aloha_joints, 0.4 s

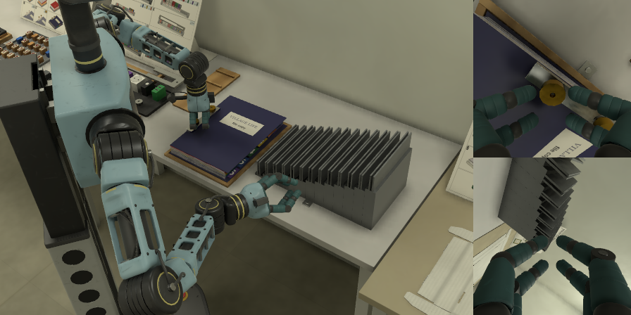R joints -9 64 -44 133 -60 -45 62, 443 -181 170, 96 23 -14, -5 65 76, 9, tips 19 -13 131, 19 13 131, -19 13 131, -19 -13 131. L joints 7 73 -39 128 57 -78 -57, 316 285 44, 0 0 -100, 27 96 0, 32, tips 19 24 109, 19 -24 109, -19 -23 109, -19 23 109. Torso joints 750. Base. Camera 105 -1153 1211, 16 72 -67, 96 -27 -7
[0.131, 1.271, -0.684, 2.242, 0.988, -1.361, -0.988, 0.28, 0.019, 0.024, 0.109, 0.019, -0.024, 0.109, -0.019, -0.023, 0.109, -0.019, 0.023, 0.109, -0.165, 1.111, -0.764, 2.315, -1.048, -0.786, 1.083, 0.08, 0.019, -0.013, 0.131, 0.019, 0.013, 0.131, -0.019, 0.013, 0.131, -0.019, -0.013, 0.131, 0.750, 0.000, 0.000, 0.000]

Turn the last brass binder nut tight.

[-0.014, 1.335, -0.553, 2.247, 1.017, -1.302, 0.056, 0.28, 0.019, 0.024, 0.109, 0.019, -0.024, 0.109, -0.019, -0.023, 0.108, -0.019, 0.023, 0.108, -0.165, 1.110, -0.764, 2.315, -1.048, -0.786, 1.083, 0.08, 0.019, -0.012, 0.131, 0.019, 0.012, 0.131, -0.019, 0.013, 0.131, -0.019, -0.012, 0.131, 0.750, 0.000, 0.000, 0.000]
